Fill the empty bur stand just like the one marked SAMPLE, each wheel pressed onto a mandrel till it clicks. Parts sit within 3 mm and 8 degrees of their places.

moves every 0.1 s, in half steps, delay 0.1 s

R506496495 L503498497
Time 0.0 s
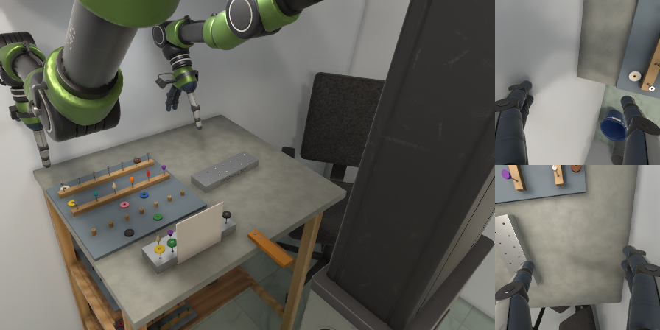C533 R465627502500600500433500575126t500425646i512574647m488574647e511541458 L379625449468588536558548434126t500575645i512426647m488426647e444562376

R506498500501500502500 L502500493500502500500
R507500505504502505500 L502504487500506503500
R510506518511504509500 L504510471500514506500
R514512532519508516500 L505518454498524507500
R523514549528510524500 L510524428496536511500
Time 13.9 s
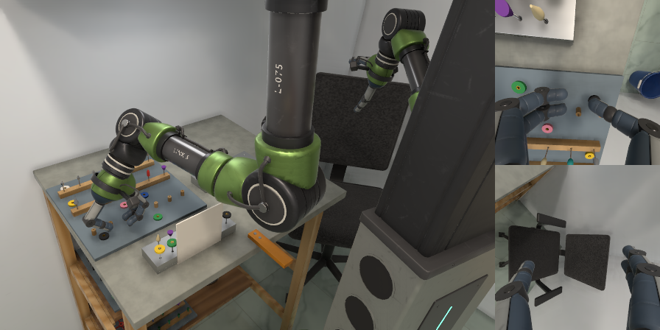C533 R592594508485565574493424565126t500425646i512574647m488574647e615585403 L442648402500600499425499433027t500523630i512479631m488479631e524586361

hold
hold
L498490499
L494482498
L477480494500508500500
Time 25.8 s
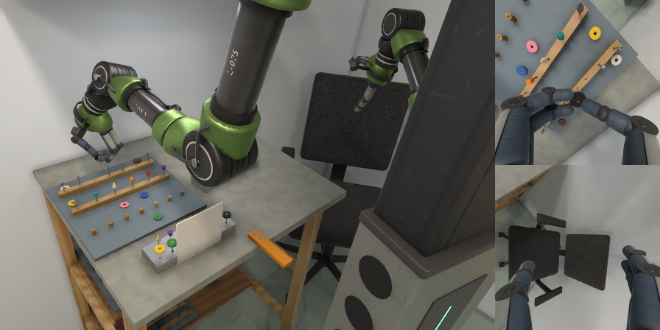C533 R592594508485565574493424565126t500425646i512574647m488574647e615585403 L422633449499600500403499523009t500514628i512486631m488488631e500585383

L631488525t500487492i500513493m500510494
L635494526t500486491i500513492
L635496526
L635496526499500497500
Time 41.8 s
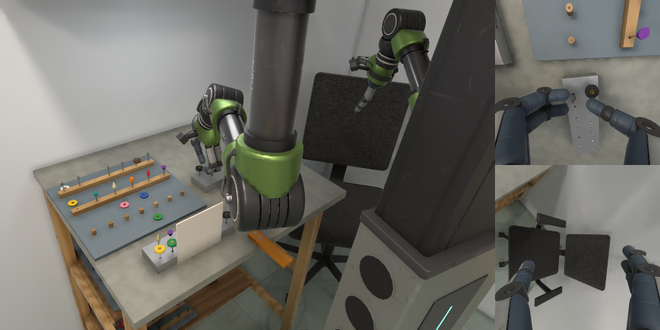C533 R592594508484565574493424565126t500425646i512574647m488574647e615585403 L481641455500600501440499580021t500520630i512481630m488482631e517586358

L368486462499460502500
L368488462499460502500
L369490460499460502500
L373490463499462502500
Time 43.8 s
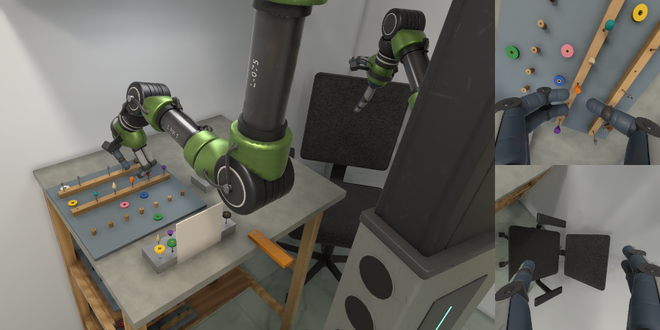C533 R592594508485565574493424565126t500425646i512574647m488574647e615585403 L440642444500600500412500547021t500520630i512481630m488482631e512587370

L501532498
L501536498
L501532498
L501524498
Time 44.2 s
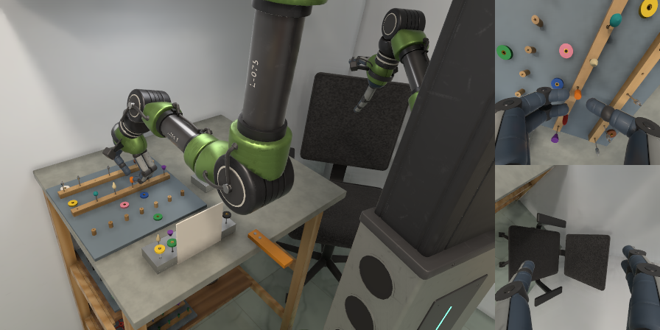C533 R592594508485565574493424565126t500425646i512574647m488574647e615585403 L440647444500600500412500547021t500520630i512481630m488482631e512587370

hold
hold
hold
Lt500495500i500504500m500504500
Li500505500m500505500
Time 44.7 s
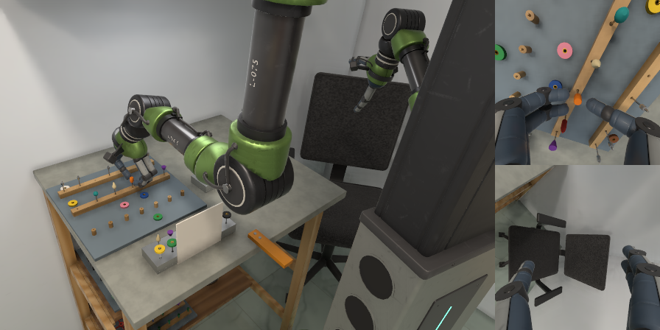C533 R592594508485565574493424565126t500425646i512574647m488574647e615585403 L440649444500600500412500547021t500520630i512481630m488482631e512587371

Lt500494500i500505500m500505500
Lt500494500i500505500m500505500
Lt500494500i500505500m500505500
Lt500494500i500505500m500505500
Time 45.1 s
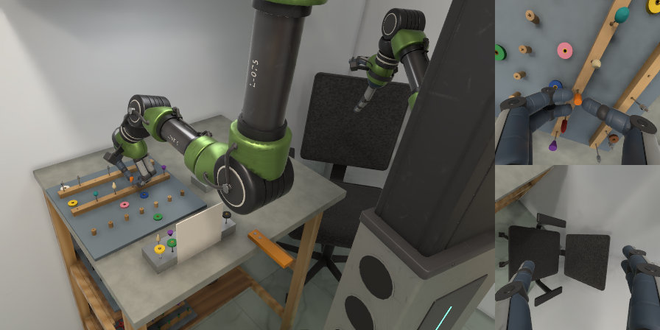C533 R592594508485565574493424565126t500425646i512574647m488574647e615585403 L440649444500600500412500547007t500512630i512488630m488488631e512587371

Lt500494500i500505500m500505500
Lt500500499i500499500m500505500
Lt500498498i500502498m500500499
Lt500497498i500503498m500500499
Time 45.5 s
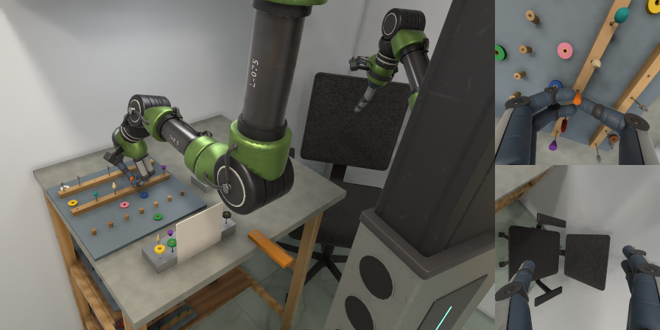C533 R592594508485565574493424565126t500425646i512574647m488574647e615585403 L440649443500600500412500547001t500510630i512488631m488494631e512587370

hold
hold
L501490498t500498499
L501478498
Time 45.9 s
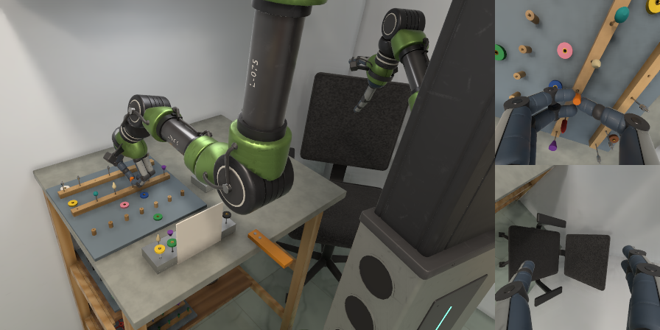C533 R592594508485565574493424565126t500425646i512574647m488574647e615585403 L440649444500600500412500547001t500508630i512488631m488493630e512587370

L506456499
L517440504
L547442516501500498500
L581452527
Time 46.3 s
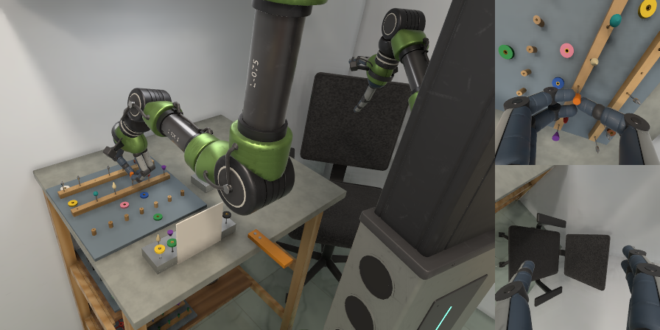C533 R592594508485565574493424565126t500425646i512574647m488574647e615585403 L441643444500600500412500547001t500508630i512488631m488493630e513587370

L609468536
L622480541
L627488544
L629490546
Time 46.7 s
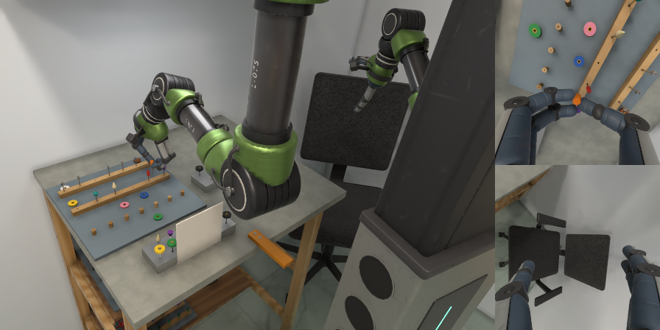C533 R592594508485565574493424565126t500425646i512574647m488574647e615585403 L458637450500600500412500547001t500508630i512488631m488493630e515586366

L629490546
L628490543
L627490542
L621494540
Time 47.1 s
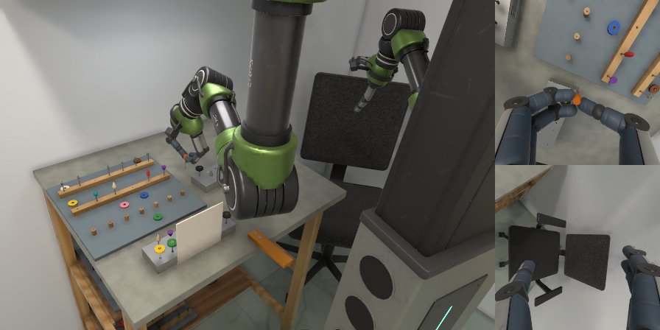C533 R592594508485565574493424565126t500425646i512574647m488574647e615585403 L478636457500600500412500547001t500508630i512488631m488493630e514586365

L601510533
L575526525
L546534515
L523534506
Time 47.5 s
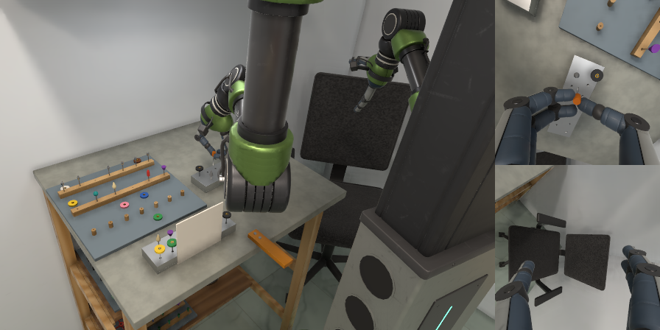C533 R592594508485565574493424565126t500425646i512574647m488574647e615585403 L494638463500600500412500547001t500508630i512488631m488493630e513587368

hold
L501510498
hold
hold
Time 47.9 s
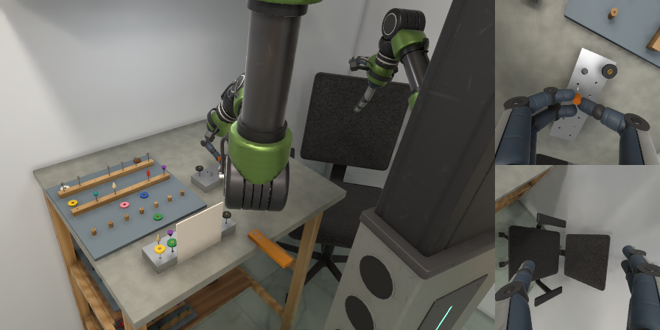C533 R592594508485565574493424565126t500425646i512574647m488574647e615585403 L496641463500600500412500547001t500508630i512488631m488493630e513587369

hold
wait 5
L502508497
L502516497
L502520497
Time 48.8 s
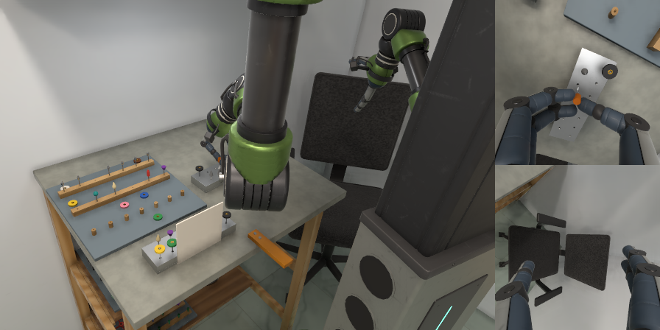C533 R592594508485565574493424565126t500425646i512574647m488574647e615585403 L496643463500600500412500547001t500508630i512488631m488493630e513587369

L501518498
L501518498
L501516498
hold
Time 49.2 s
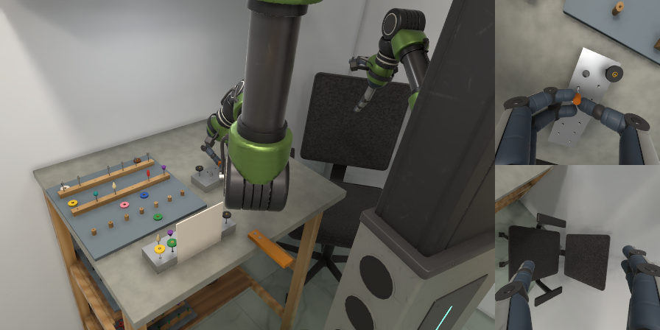C533 R592594508485565574493424565126t500425646i512574647m488574647e615585403 L496646463500600500412500547001t500508630i512488631m488493630e513587369

hold
hold
L499500497
hold
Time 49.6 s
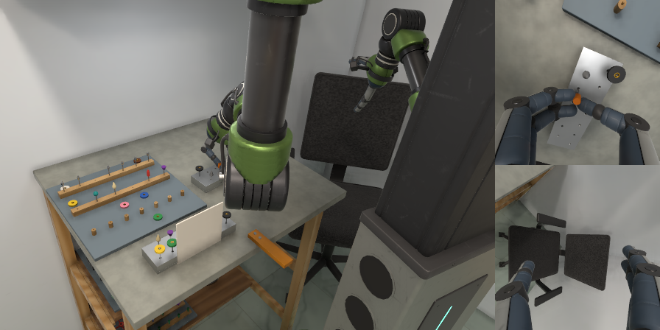C533 R592594508485565574493424565126t500425646i512574647m488574647e615585403 L496646463500600500412500547001t500508630i512488631m488493630e513587369

hold
Lt500499500i500504498
hold
L501502498t500495497i500507496m500503498
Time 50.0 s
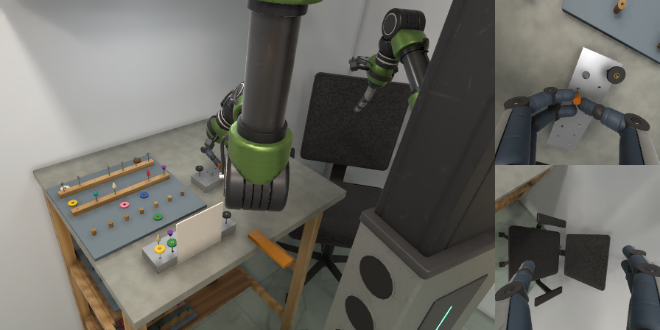C533 R592594508485565574493424565126t500425646i512574647m488574647e615585403 L496646463500600500412500547001t500509630i512489631m488493630e513587369

L501510498t500490493i500511494m500506496
L501516498t500495497i500505497m500503498
L501520498t500502502i500500501m500497502
L501516498t500504501i500498500m500495502
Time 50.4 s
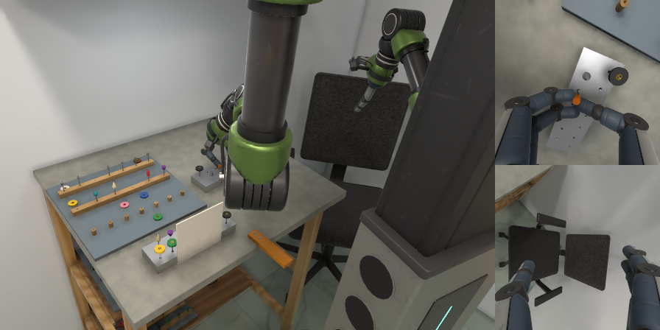C533 R592594508485565574493424565126t500425646i512574647m488574647e615585403 L496649463500600500412500547000t500508629i512488631m488496628e513587369

Lt500505501i500497500m500494502
Lt500505500i500496500m500494501
Lt500509500i500492500m500491501
Lt500510499i500494499m500492500
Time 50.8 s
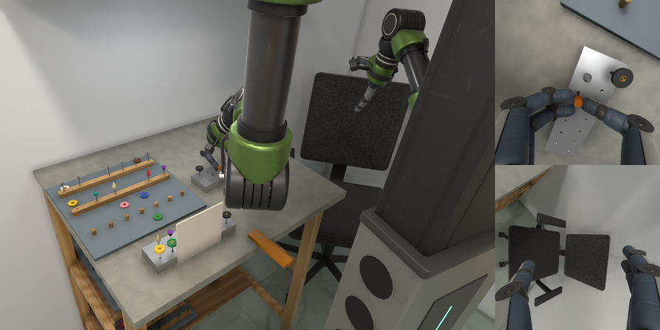C533 R592594508485565574493424565126t500425646i512574647m488574647e615585403 L496650463500600500412500547011t500515630i512484631m488488630e513587369

Lt500506499i500497499m500494500
Lt500502500
Lt500499500i500501500
L498490499
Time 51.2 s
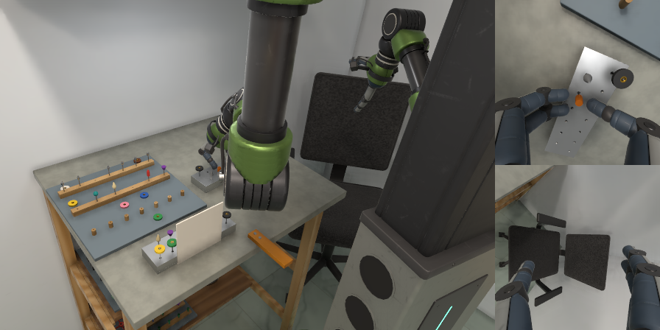C533 R592594508485565574493424565126t500425646i512574647m488574647e615585403 L496650463500600500412500547021t500520630i512481630m488482630e513587369

L497476498
L487456491500498500500
L469444481500496500500
L436450466500494500500
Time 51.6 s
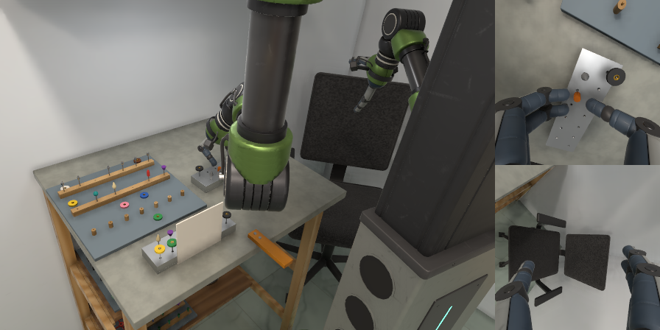C533 R592594508485565574493424565126t500425646i512574647m488574647e615585403 L494645463501600500411500547021t500520629i512482630m488482630e513587368

L405466451499490502500
L381482440499488502500
L372490436501486503500
L370494432502486501500
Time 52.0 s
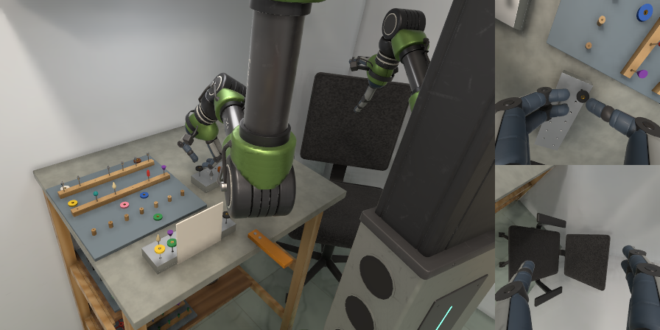C533 R592594508484565574493424565126t500425646i512574647m488574647e615585403 L477640455501600500409501541020t500520629i512482630m488482630e515586364

L370494432501486503500
L369494433499486502500
L369492433499488502500
L369492433499488502500
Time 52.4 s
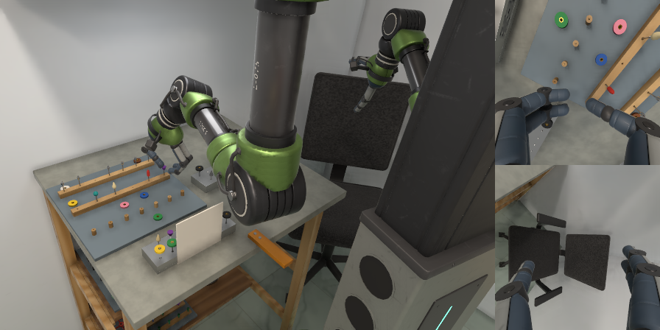C533 R592594508484565574493424565126t500425646i512574647m488574647e615585403 L456640444501600500406501534020t500520629i512482630m488482630e516586364

L369492433501486503500
L369494433501486503500
L373494434499486502500
L385498442499488502500
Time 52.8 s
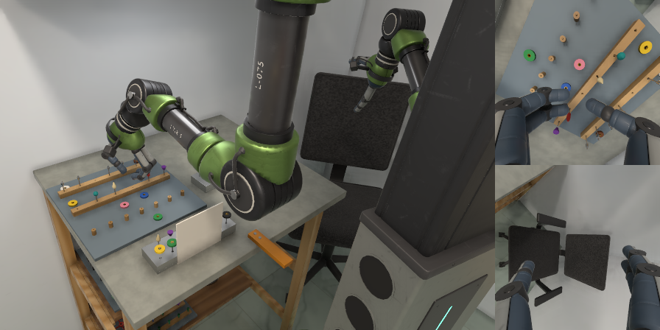C533 R592594508484565574493424565126t500425646i512574647m488574647e615585403 L435639434501600501404500527020t500520629i512482630m488482630e514587369

L403504450499490502500
L433514466
L463520479
hold
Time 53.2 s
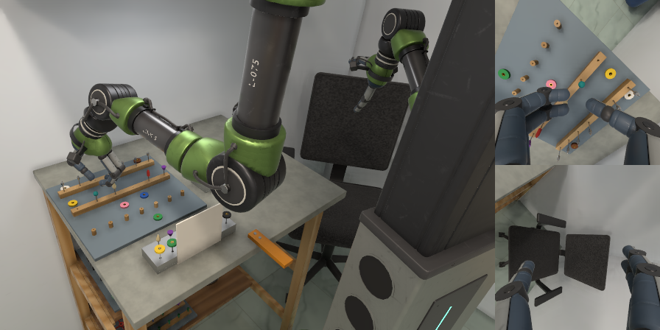C533 R592594508485565574493424565126t500425646i512574647m488574647e615585403 L422641427501600500403501523020t500520629i512482630m488482630e509586373

L498508496
L501502498
hold
hold
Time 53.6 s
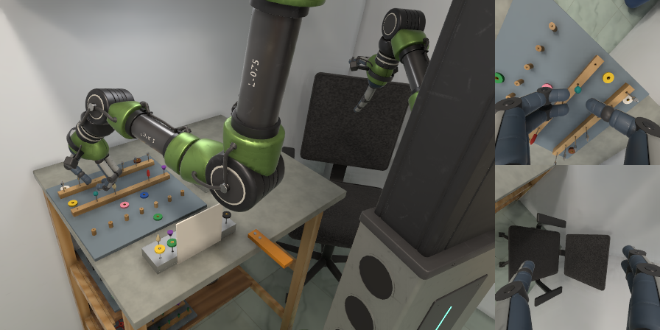C533 R592594508485565574493424565126t500425646i512574647m488574647e615585403 L422642427500600500403500523020t500520629i512482630m488482630e509586373

hold
L501508498
L502520501
L502532501
L502536501
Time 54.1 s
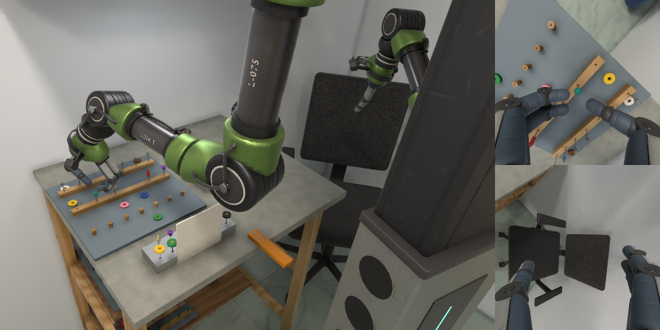C533 R592594508485565574493424565126t500425646i512574647m488574647e615585403 L422644427500600500403500523020t500520629i512482630m488482630e509586373

L501532498
L501524498
hold
hold
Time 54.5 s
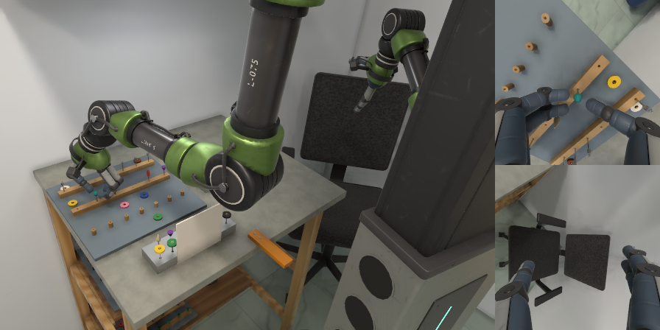C533 R592594508485565574493424565126t500425646i512574647m488574647e615585403 L422649427500600500403500523020t500520629i512482630m488482630e509586373

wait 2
Lt500495500i500505500m500505500
hold
Lt500495500i500505500m500505500
Lt500495500i500505500m500505500
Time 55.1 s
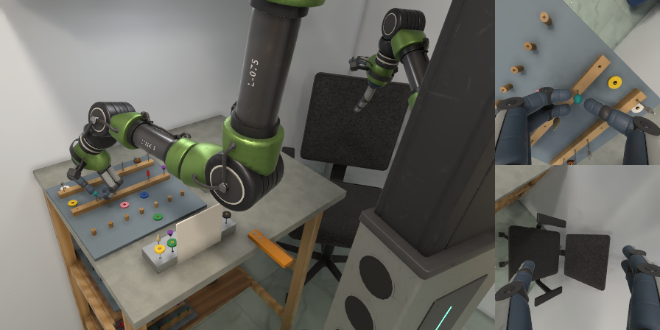C533 R592594508485565574493424565126t500425646i512574647m488574647e615585403 L422649427500600500403500523012t500515629i512486630m488486630e509586373

Lt500495500i500505500m500505500
Lt500495500i500505500m500505500
Lt500501500i500499500m500505500
L501500498m500505500
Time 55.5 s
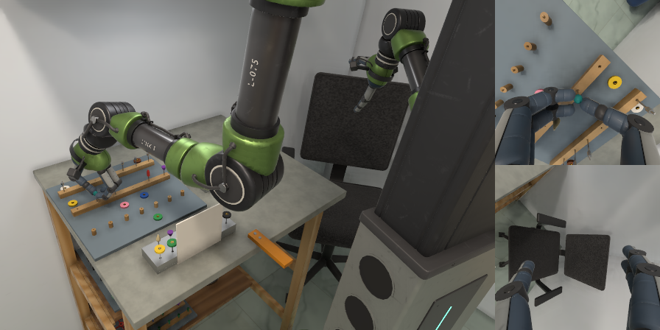C533 R592594508485565574493424565126t500425646i512574647m488574647e615585403 L422649427500600500403500523004t500511630i512489631m488491630e509586373

Lt500497499i500502499m500500499
Lt500495498i500503499m500499499
hold
Lt500498499i500504499
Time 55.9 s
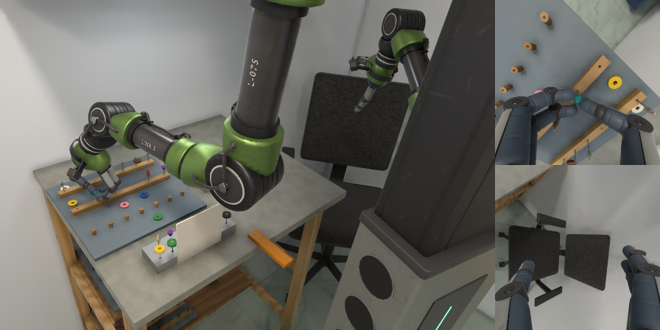C533 R592594508485565574493424565126t500425646i512574647m488574647e615585403 L422649427500600500403500523002t500510629i512488631m488493630e509586373

Li500503499
hold
L501498498
L501488498
L503474499
L506450502
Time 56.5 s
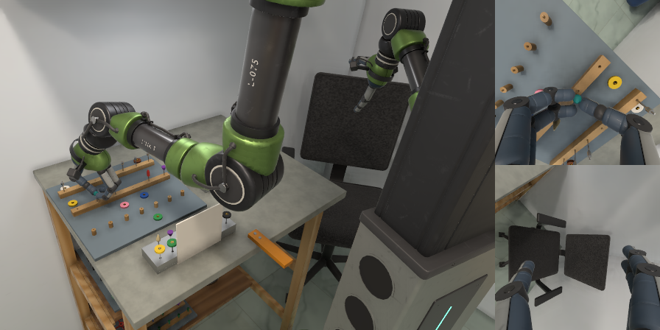C533 R592594508485565574493424565126t500425646i512574647m488574647e615585403 L422649427500600500403500523003t500510629i512488631m488493630e509586373

L517430507
L547426523
L582436540
L611460555
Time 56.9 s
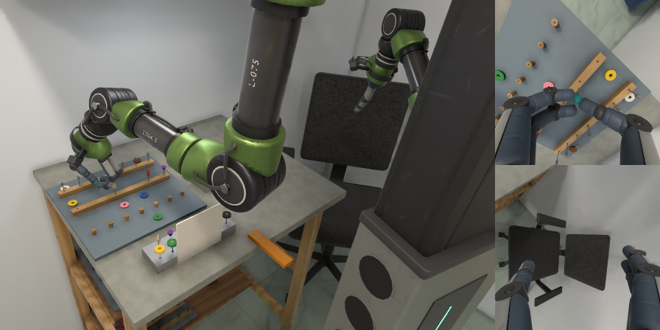C533 R592594508485565574493424565126t500425646i512574647m488574647e615585403 L425639429500600500403500523003t500510629i512488631m488493630e511586371

L624478564500498500500
L630492566
L630498568
L630500568
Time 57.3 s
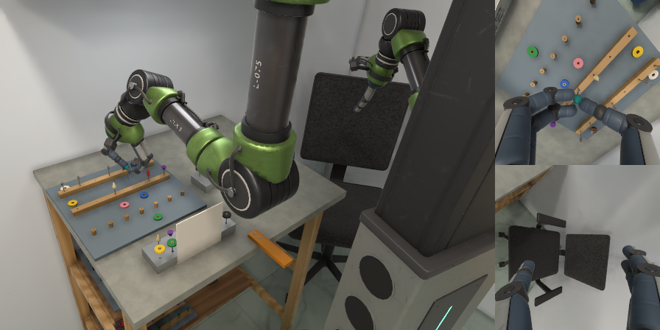C533 R592594508485565574493424565126t500425646i512574647m488574647e615585403 L445635440499600500403499522003t500510629i512488631m488493630e515586367

L630500568
L631500567
L633500568
L633500568
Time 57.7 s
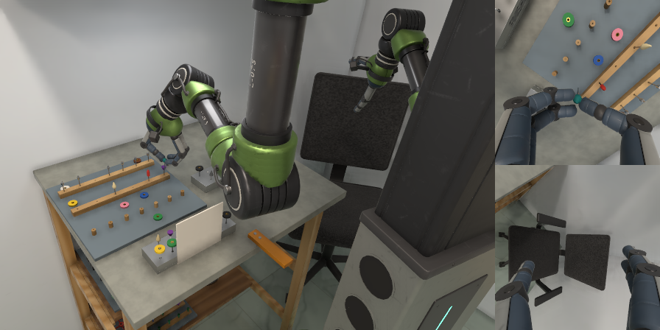C533 R592594508485565574493424565126t500425646i512574647m488574647e615585403 L466635451499600500402499522003t500510629i512488631m488493630e514586367

L632498570i500504498
L630498568
L625502565
L608516555
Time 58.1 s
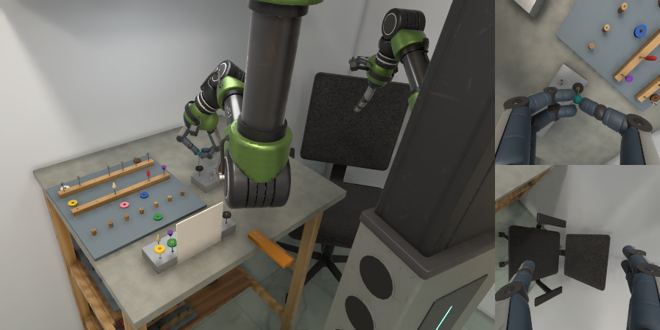C533 R592594508485565574493424565126t500425646i512574647m488574647e615585403 L487635462499600500402499522003t500510629i512488631m488493630e513586373

L585530542
L553536525
L528534512
L509522504
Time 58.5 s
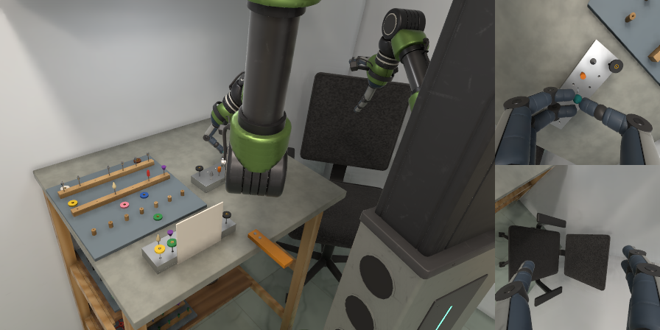C533 R593594508485565574493424565126t500425646i512574647m488574647e615585403 L500639469499600500402499522003t500510629i512488631m488493630e513586379

L503512499
hold
hold
hold
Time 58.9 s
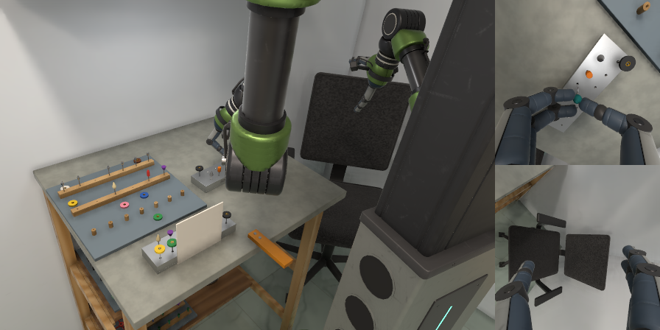C533 R592594508485565574493424565126t500425646i512574647m488574647e615585403 L500641469500600500402500522003t500510629i512488631m488493630e513586379

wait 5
L501506498
L501512498
L501518498
L501518498
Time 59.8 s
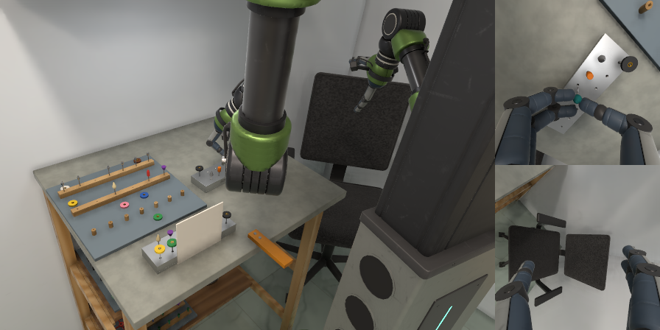C533 R592594508485565574493424565126t500425646i512574647m488574647e615585403 L501643469500600500402500522003t500510629i512488631m488493630e513586379

L501516498
L501514498
L499514497
L499512497
